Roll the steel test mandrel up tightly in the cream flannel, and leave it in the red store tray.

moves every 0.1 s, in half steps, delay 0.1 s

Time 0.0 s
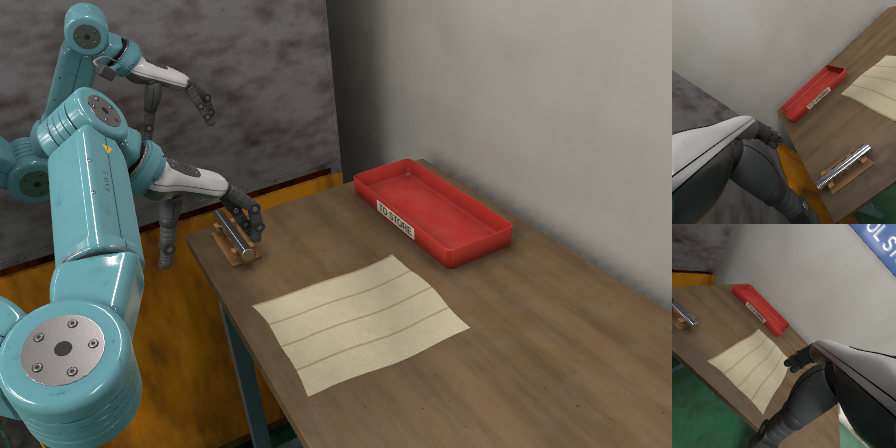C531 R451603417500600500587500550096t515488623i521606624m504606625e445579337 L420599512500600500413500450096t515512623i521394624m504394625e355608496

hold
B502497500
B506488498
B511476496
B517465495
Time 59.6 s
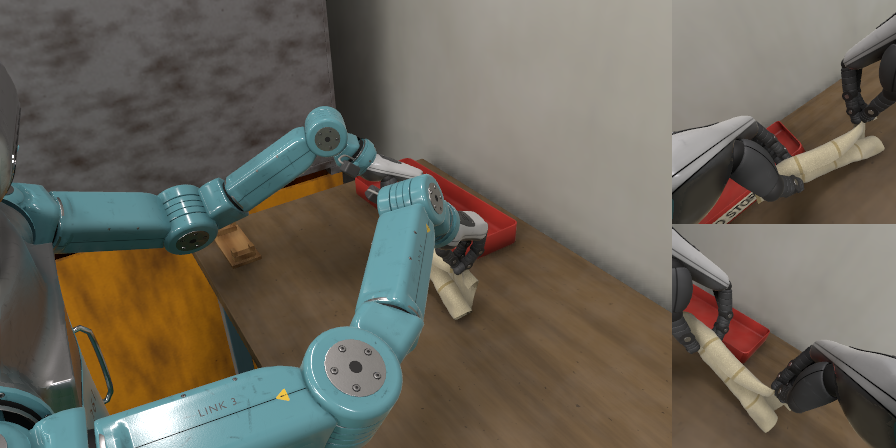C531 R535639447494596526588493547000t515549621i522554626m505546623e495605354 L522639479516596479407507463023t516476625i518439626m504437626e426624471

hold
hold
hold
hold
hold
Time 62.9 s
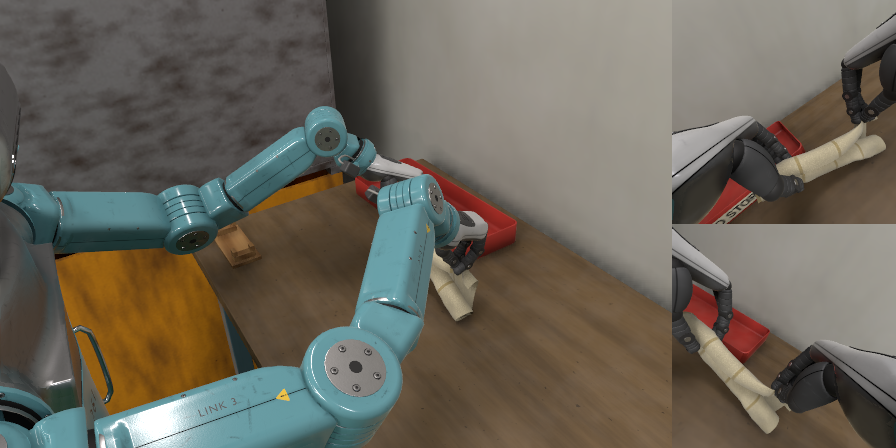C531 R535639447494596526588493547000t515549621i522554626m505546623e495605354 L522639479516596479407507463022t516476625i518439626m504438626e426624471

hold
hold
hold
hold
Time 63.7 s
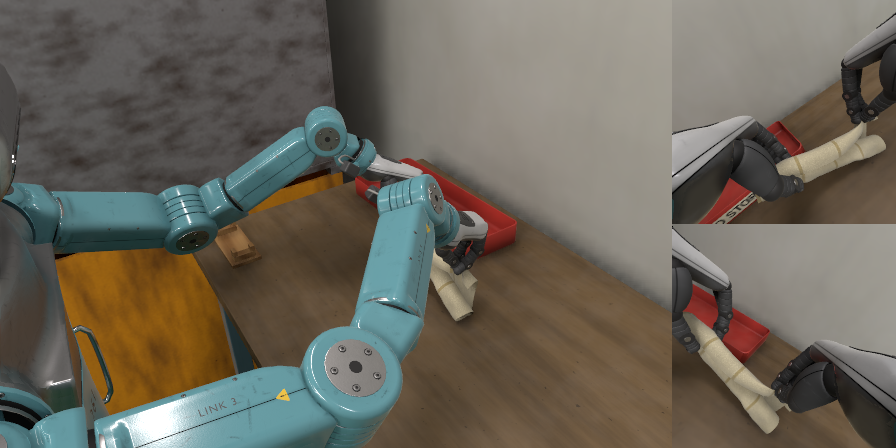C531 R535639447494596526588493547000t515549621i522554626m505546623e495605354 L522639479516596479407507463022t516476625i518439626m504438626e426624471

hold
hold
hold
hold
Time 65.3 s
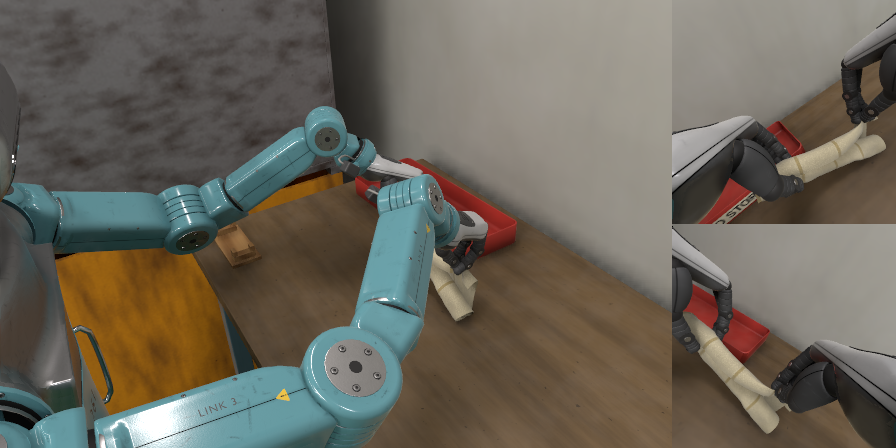C531 R535639447494596526588493547000t515549621i522554626m505546623e495605354 L522639479516596479407507463022t516476625i518439626m504438626e426624471

hold
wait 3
R498502501 L494514505
R497504503 L488530507
R496508505 L488540507
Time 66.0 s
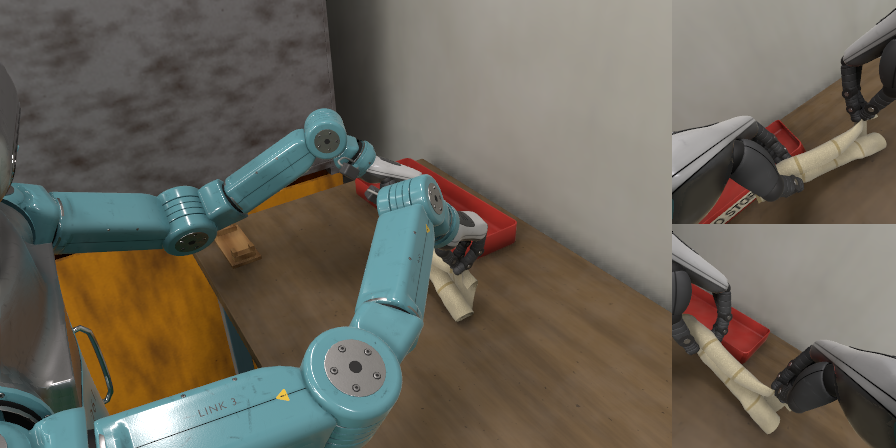C531 R535640448494596526588493547000t515549621i522554626m505546623e495605354 L521641480516596479407507463022t516475625i518439626m504438626e426625471

R494508505 L490540505
R495510503 L490540505
R493512502 L490536505
R493512504 L490536505
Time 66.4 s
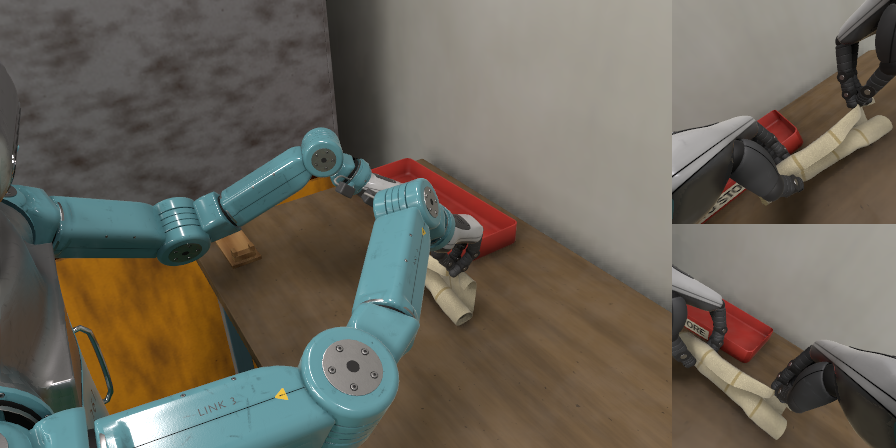C531 R534642449494596526588493547000t515549621i522554626m505546623e494606355 L519649481516596479407508463021t516475625i518439626m504438625e422630471

R491512503 L493532504
R489514501 L494528505
R488518498 L497522503
R489522495 L497516503
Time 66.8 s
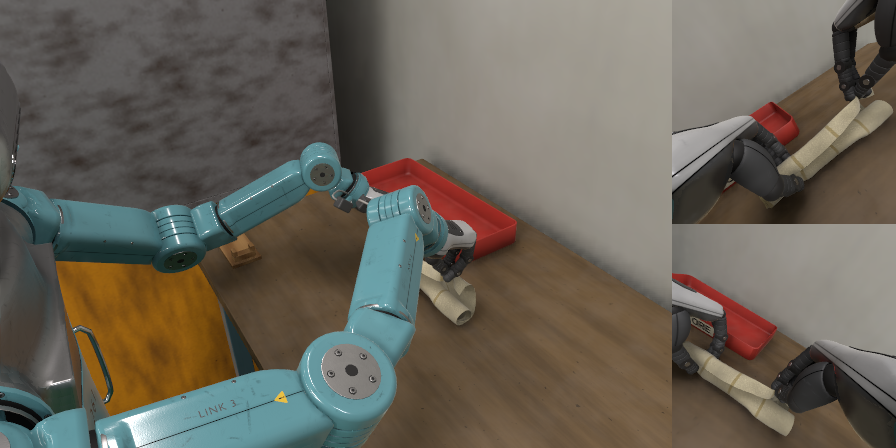C531 R531645450494596526588493547000t515549621i522554626m505546623e493608355 L518656481516596479407508463021t517475625i518439626m504439625e420633471

R489524495 L498510501
R489524495
R488524492 L500506500
R488522492 L500506500
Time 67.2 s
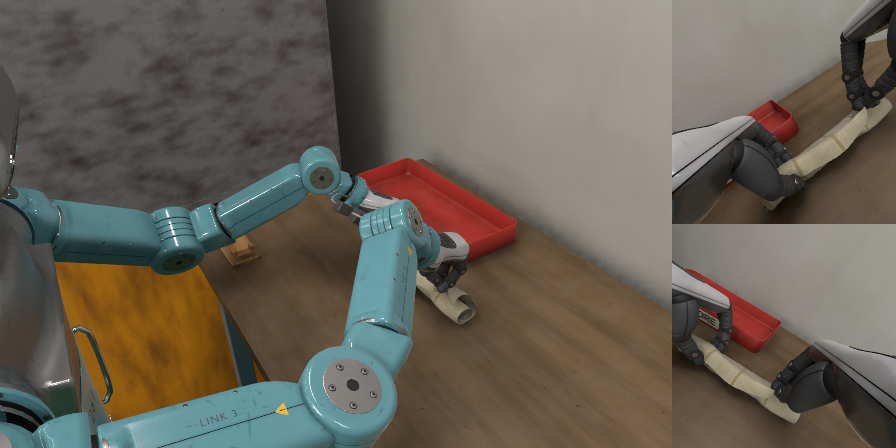C531 R529650449494596526588493547000t515549621i522554626m505546623e493611354 L517657481517596479408508463022t517475625i518438626m504439625e419634471

R489520495
R492514498
hold
hold
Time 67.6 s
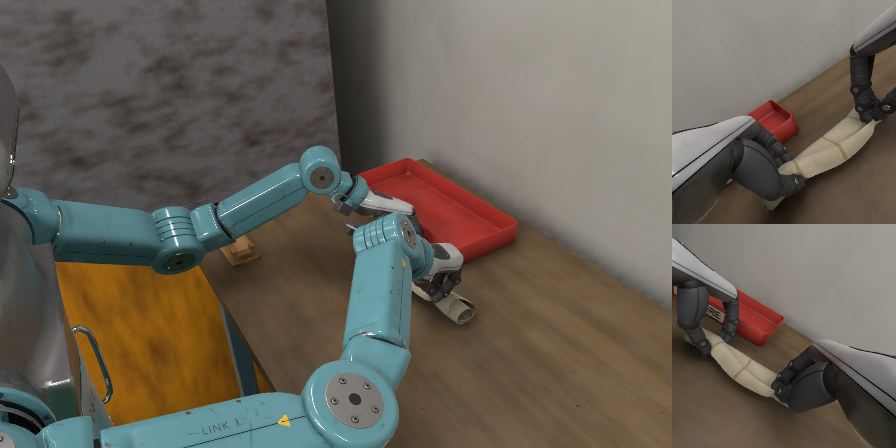C531 R527653448494596526588493547000t515549621i522554626m505546623e493614352 L518657481517596479408508463021t517475625i518438626m504439625e419634471

hold
hold
hold
hold
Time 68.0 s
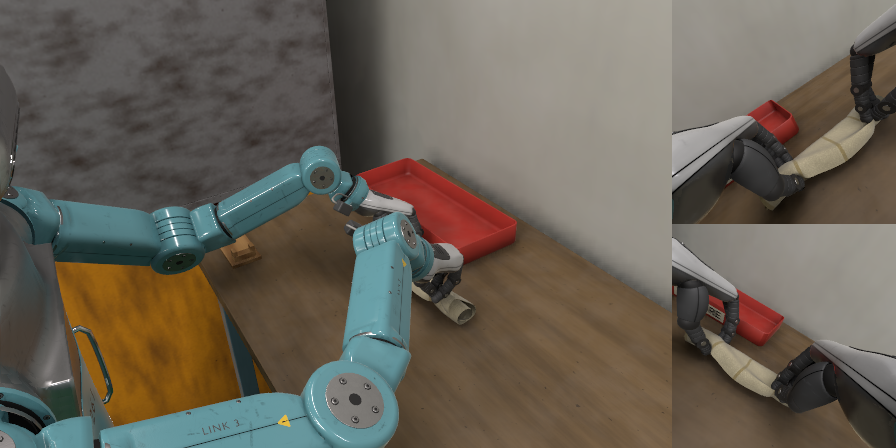C531 R527653448494596526588493547000t515549621i522554626m505546623e493614352 L518657481517596479408508463021t517475625i518438626m504439625e419634471

hold
hold
hold
hold
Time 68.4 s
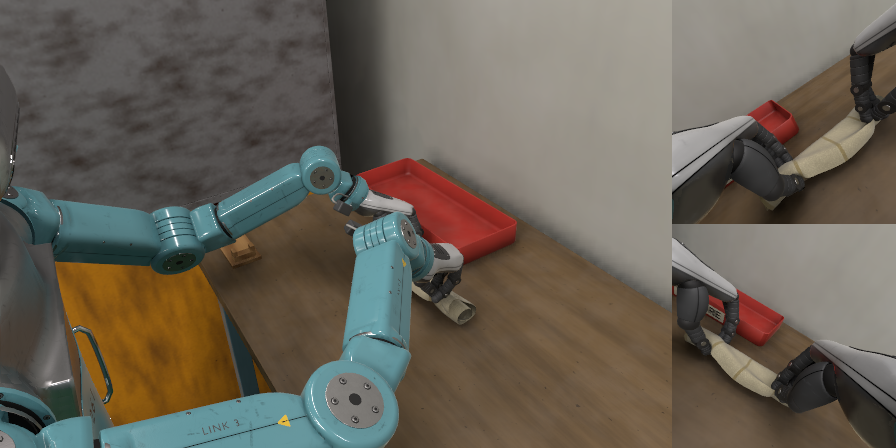C531 R527653448494596526588493547000t515549621i522554626m505546623e493614352 L518657481517596479408508463021t517475625i518438626m504439625e419634471

hold
hold
hold
hold
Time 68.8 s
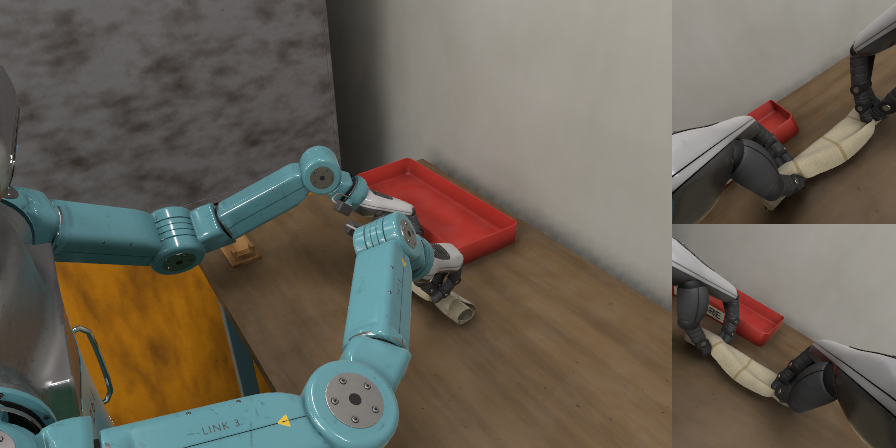C531 R527653448494596526588493547000t515549621i522554626m505546623e493614352 L518657481517596479408508463021t517475625i518438626m504439625e419634471

hold
hold
hold
hold
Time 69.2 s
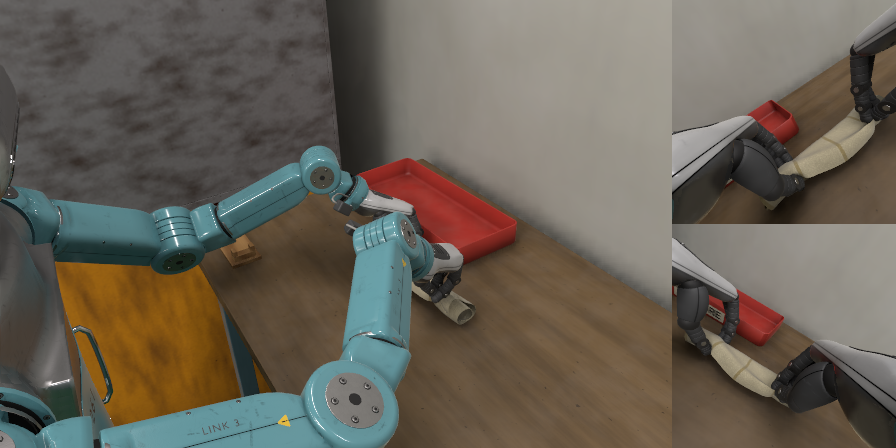C531 R527653448494596526588493547000t515549621i522554626m505546623e493614352 L518657481517596479408508463021t517475625i518438626m504440625e419634471

hold
hold
hold
hold
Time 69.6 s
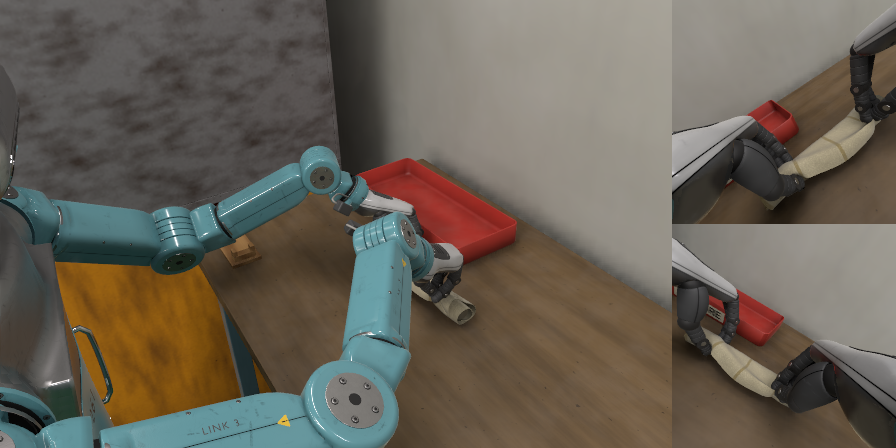C531 R527653448494596526588493547000t515549621i522554626m505546623e493614352 L517657481517596479408508463021t518475625i518438626m504440625e419634471

hold
hold
hold
hold
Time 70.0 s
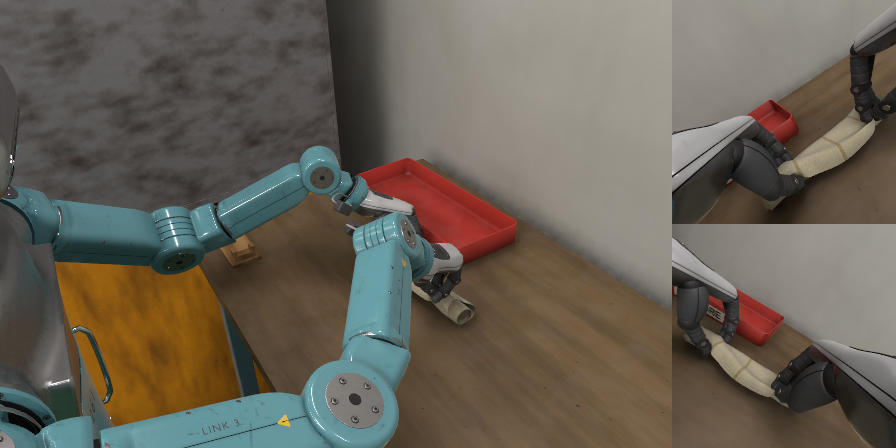C531 R527653448494596526588493547000t515549621i522554626m505546623e493614352 L517657481517596479408508463021t518475625i518438626m504440624e419634471

hold
hold
Lt501466488
Lt501467488i502522492m500507497
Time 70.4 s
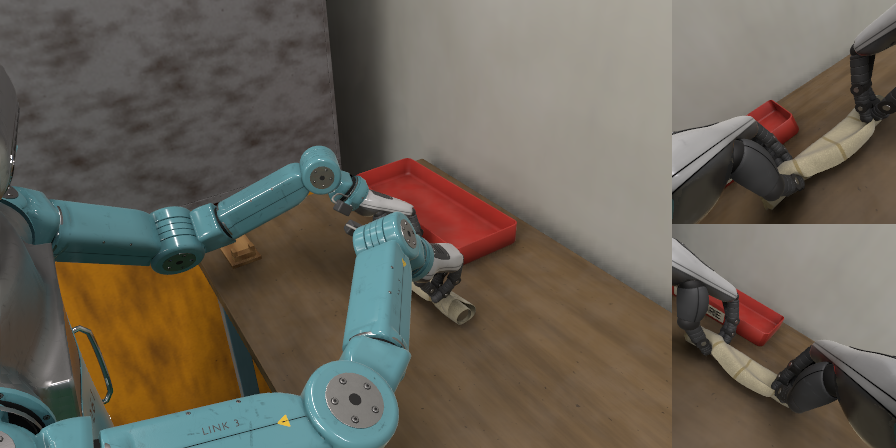C531 R527653448494596526588493547000t515549621i522554626m505546623e493614352 L517657481517596479408508463020t518475625i518438626m504442624e419634471

Lt501466487
Li500523491m500505498
Lt500470490i497523492
Lm500501500
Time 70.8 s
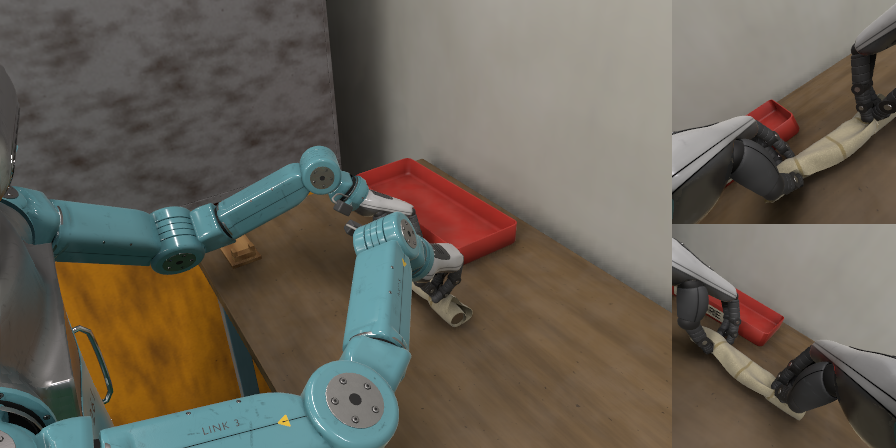C531 R527653448494596526588493547000t515549621i522554626m505546623e493614352 L518657481517596479408508462016t517472625i523435627m504447622e419634471

Lt501471490i497525491m500502500
Lt501470489i497527490m500503499
Lt498497500i499509498m500497503
Lm500500503
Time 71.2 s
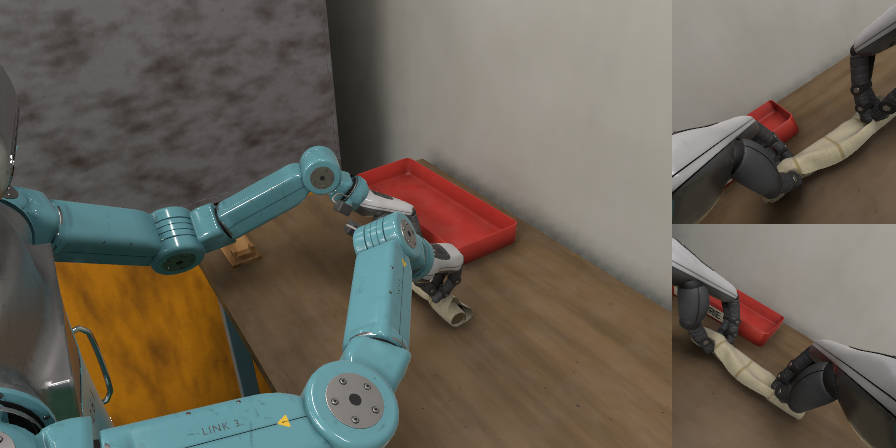C531 R527653448494596526588493547000t515549621i522554626m505546623e493614352 L518657481517596479408508463015t516471625i521434627m504447622e419634471

Lm500501502
Lm500504501
Lm500505500
Lm500505500
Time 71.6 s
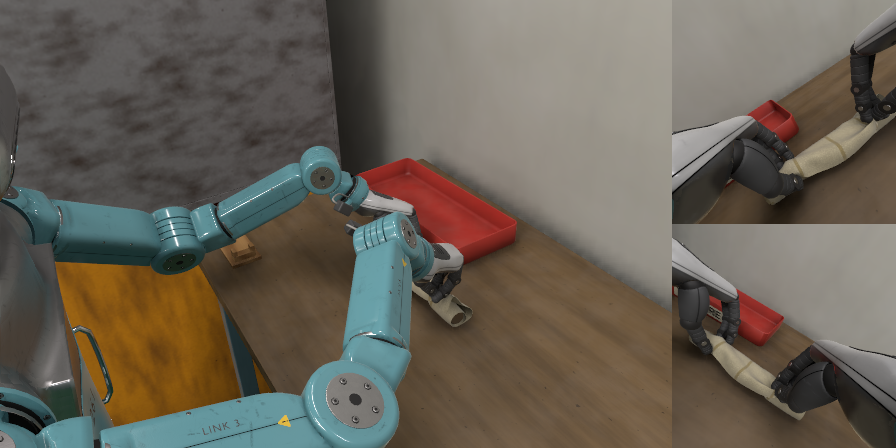C531 R527653448494596526588493547000t515549621i522554626m505546623e493614352 L518657481517596479408508463017t516474626i522435627m504448626e419634471

Lt500484496i499513496m500502498
Lt501473492i499520494m500505497
Lt503464486i498526490m501508495
Lt503464486
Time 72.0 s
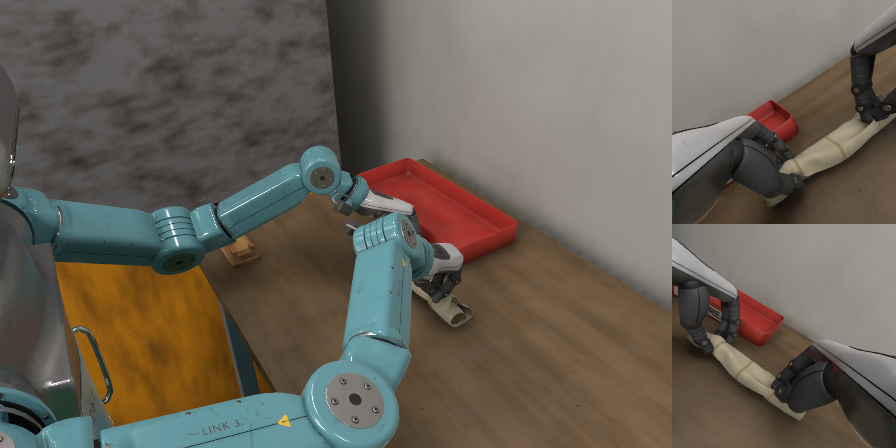C531 R527653448494596526588493547000t515549621i522554626m505546623e493614352 L518657481517596479408508463013t516472626i522435627m504452624e419634471

Lt502465486
Lt502467487m500504498
Lt502468488i499527490
hold
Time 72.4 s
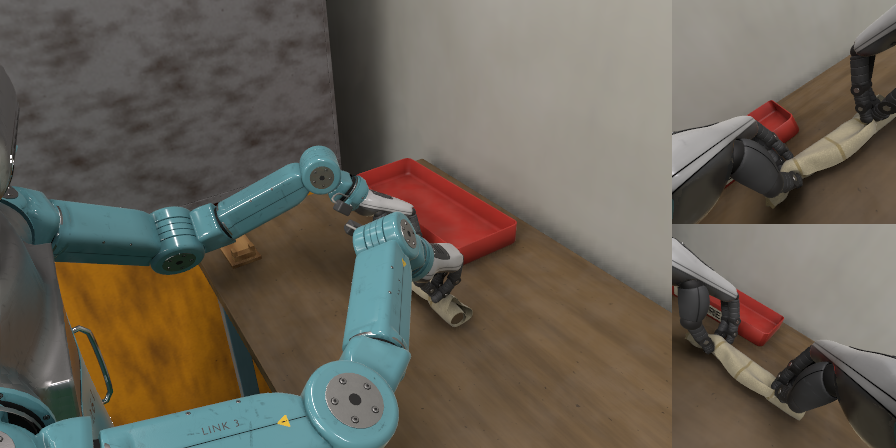C531 R527653448494596526588493547000t515549621i522554626m505546623e493614352 L518657481517596479408508463011t516471625i521434627m505455623e419634471

Lt502469489i499526491
Lt501470489i498525491m499503498
hold
Lt501468488i496526490m500503498
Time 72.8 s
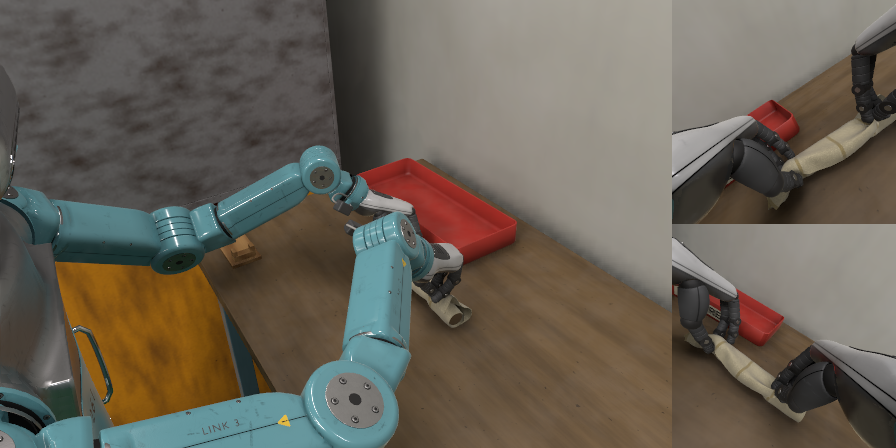C531 R527653448494596526588493547000t515549621i522554626m505546623e493614352 L517657482517596479408508462011t517471626i524434628m504456623e419634471

Li496527490
Lt502467487i497528490m501503498
Lt502466486i498529489m500504498
Lt502465486i498530489
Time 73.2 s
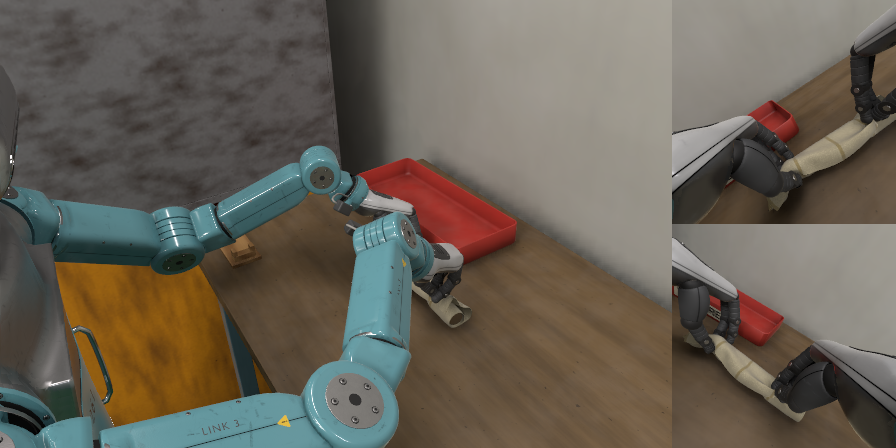C531 R527653448494596526588493547000t515549621i522554626m505546623e493614352 L518657481517596479408508463011t517470625i524434628m505455623e419634471

L500500500500500500500i495529489
Lt502465486
Li497531489m502505498
Li503531489
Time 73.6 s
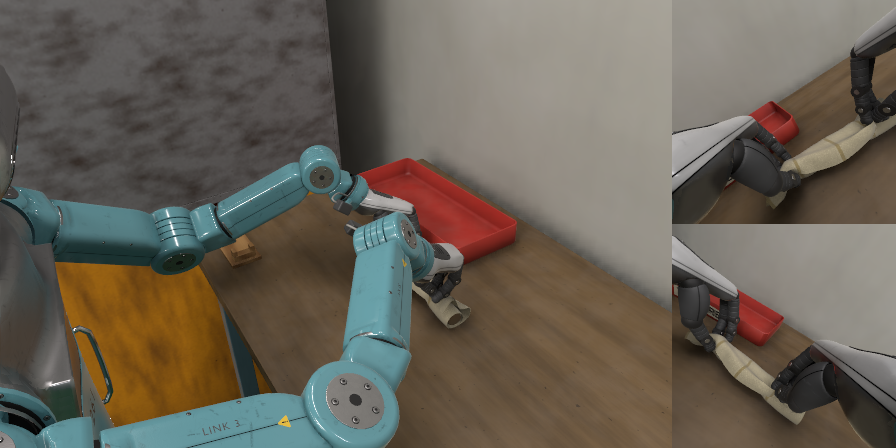C531 R527653448494596526588493547000t515549621i522554626m505546623e493614352 L518656481517596479408508463009t515469625i517433628m503456623e419634471

hold
Lm499506496
hold
Lt502467487m500505497
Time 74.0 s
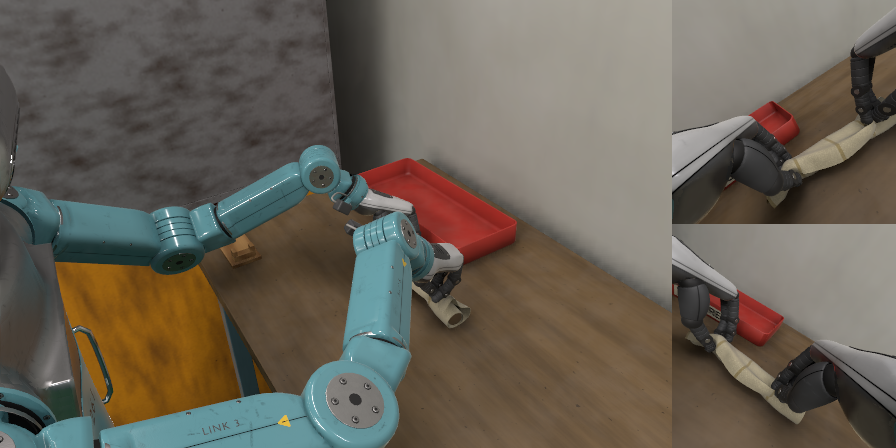C531 R527653448494596526588493547000t515549621i522554626m505546623e493614352 L518656481517596479408508463009t516469625i517434628m504456623e419634471

Ri497479490 Lt502466487
R499500498t502506497i498489495m500503500 Lt501476491i504523492m500495500
R497502495t500482504i500509500m499519503 Lt499498498i503503498m499480503
R495502494t500465504i500529500m499530503 Lt498516499i502486499m499463505
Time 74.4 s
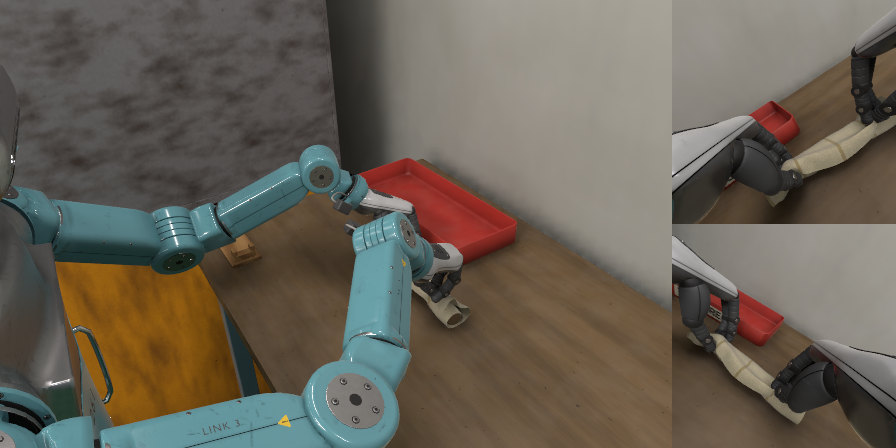C531 R527653448494596526588493547000t515549620i523555626m505548623e493614352 L518656481517596479408508463011t517470626i520434628m505453623e419634471

R494502494t500462504i499524499m500533503 Lt498520499i501484498m499473502
R495500496t500474500i498519498m500523500 Lt499519499i501484498m500485499
R496500499t500489500i499507499m500516499 Lt500508499i501494498m500493498
R500490500m500508499 Li500499500m500495499
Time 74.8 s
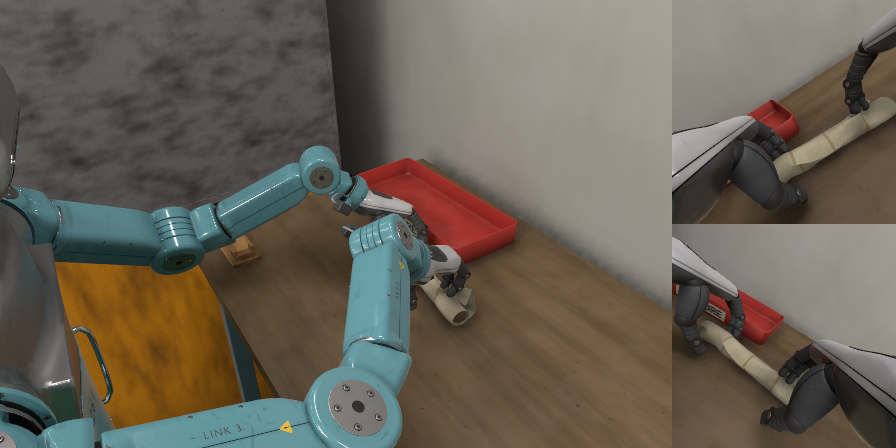C531 R526653447494596526588493547056t515512624i521582625m504582625e494615351 L517657482517596479408508462054t515489624i521417625m504422626e419634471

R504480501m500501500 Lt500499500
R513478506499500502500t500501500m500497500
R519482512498500506500
R526488516495500509500m500498500
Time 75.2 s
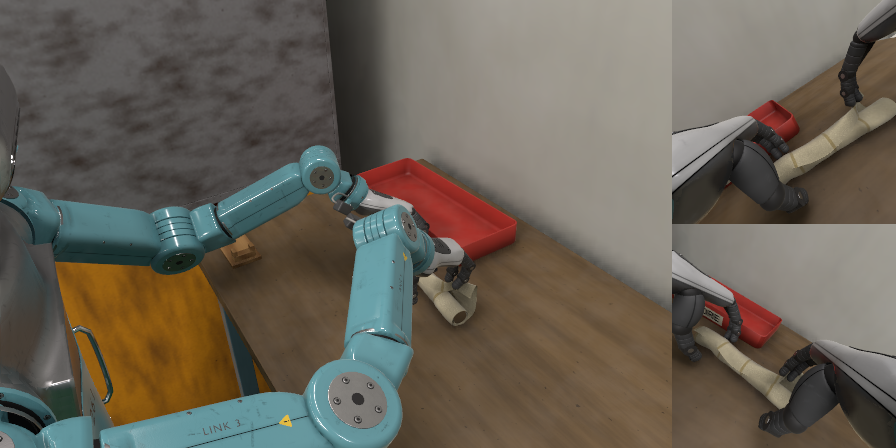C531 R527649447493596526588494547060t515510625i521584625m504585625e494613351 L518657481517596479408508462056t515489624i521418626m504418625e419634471

R531492516495498511500
R522496511
R510498503499500502500
hold
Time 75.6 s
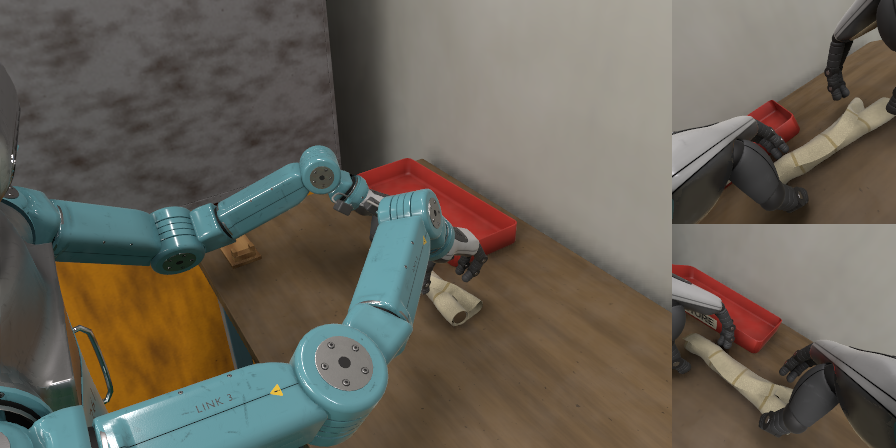C531 R532648450487597523588501548059t515510625i521584625m504584625e491608359 L518657482517596479408508462056t515489624i521418626m504418625e419634471

hold
hold
R500506500500504500500t500494500i500505500m500505500 L500506500499502504500
R498514499501506498500t500489500i500511500m500511500 L499512498498502506500
R496522499501506498500t500488500i500511500m500511500 L501510498498504506500
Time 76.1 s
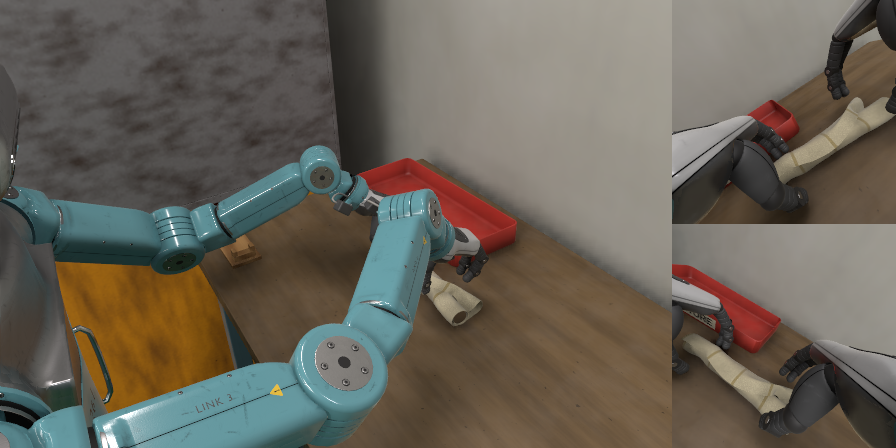C531 R532648450487597523588501547061t515509625i521585625m504585625e491608359 L517657482516596479407507463056t515489624i521418626m504418625e419634471

R498526499 L502508499498504506500
R500532500500502500500m500503500 L502506501498502506500
R500538500500502500500 L502508501498502506500
R500536500 L502506499499502504500
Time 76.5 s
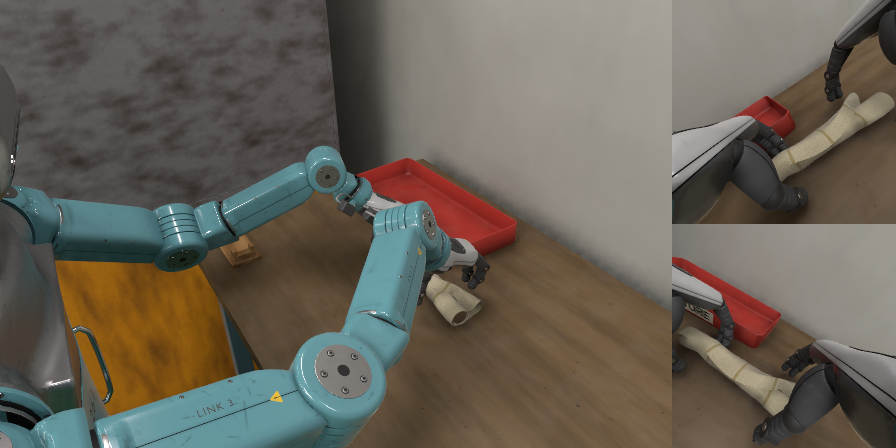C531 R532654450489597523590500544083t515497625i521596626m504596625e491611358 L517659481511597477406503465056t515489624i521418626m504418625e421632470

R500528500 L502506499499502504500
R500516500
R500506500 Lm500499501
Lm500498501
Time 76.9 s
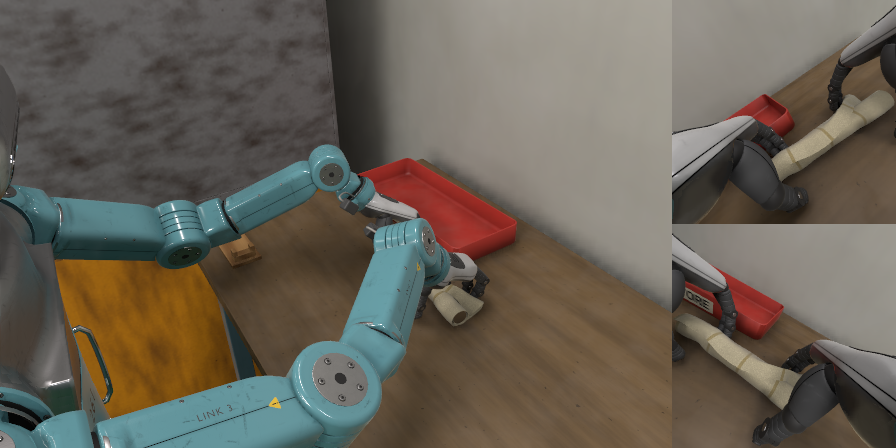C531 R532659450489597524590500544084t515497625i521596626m504596625e489614359 L518659481509597477406500466056t515489624i521418626m504419625e422631470

hold
hold
Rt500504500i500496500m500495501 Lt500494501i500504500m500504501
hold
Ri500496500m500495500 Lt500495500i500505500m500505500
